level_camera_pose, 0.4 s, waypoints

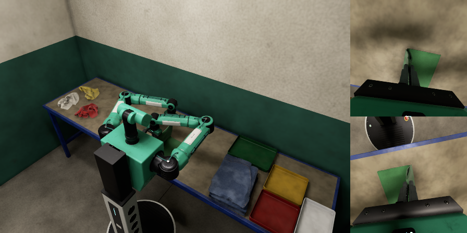R -158 1293 1322, -6 100 4, -82 -7 57, 4. L -36 1293 1498, -6 100 4, 82 7 -57, 4. Base. Camera 1470, 0 63 78, 100 0 0
R460823580494600504418493557004 L491823625494600504582507443004 B500500500

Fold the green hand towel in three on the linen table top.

R466828577487599510419483557002 L496828621486599510581517444000
